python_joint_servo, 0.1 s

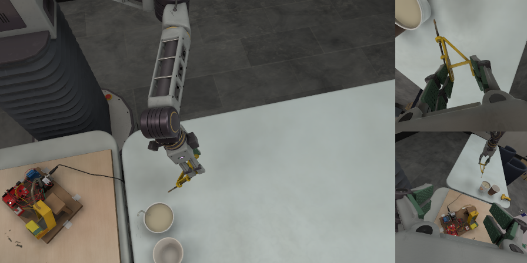R joints 45 39 -32 113 99 -81 141, 509 -44 363, -3 81 -59, 100 7 4, 112. L joints 75 66 -77 86 -115 87 -69, 629 535 195, 12 30 -95, -99 1 -13, 49. Torso joints 355. Camera 945 478 1010, -45 10 -89, 22 98 0
right.servo_j([0.793, 0.678, -0.550, 1.964, 1.725, -1.418, 2.463])
right.gripper.move(0.112)
left.servo_j([1.303, 1.153, -1.347, 1.498, -2.010, 1.522, -1.213])
left.gripper.move(0.049)
torso.move(0.355)

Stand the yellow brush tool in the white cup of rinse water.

right.servo_j([0.793, 0.678, -0.550, 1.965, 1.725, -1.417, 2.463])
left.servo_j([1.368, 0.995, -1.385, 1.425, -2.136, 1.636, -1.216])
left.gripper.move(0.038)
